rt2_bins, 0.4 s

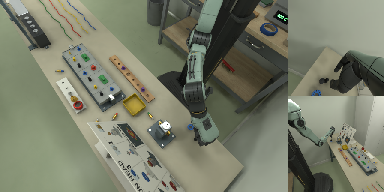R 400 520 85, -1 4 -100, -11 99 4, 15, tips 19 32 148, 20 81 150, 8 52 89, -13 48 80. Camera 744 554 799, -24 -41 -88, -90 44 4

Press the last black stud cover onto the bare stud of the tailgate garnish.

0 127 129 86 127 128 142 221 128 128 128 128 128 128 128 128 128 128 128 128
